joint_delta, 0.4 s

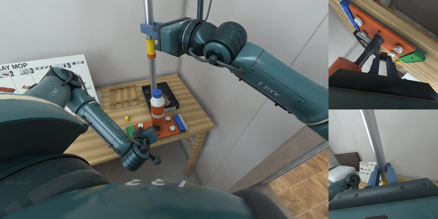R joints 80 -2 -70 89 -125 23 -157, 425 290 458, 20 98 -3, 98 -20 0, 21. L joints 67 55 -126 135 -6 -103 -20, 357 293 76, 73 41 -54, -66 62 -42, 19. Torso joints 357. Base. Head 32 46. Camera 98 42 566, 59 37 -72, 52 -85 0

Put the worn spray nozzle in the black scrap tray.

R500499500499499501500479 L441680607476431697737481 B500500500
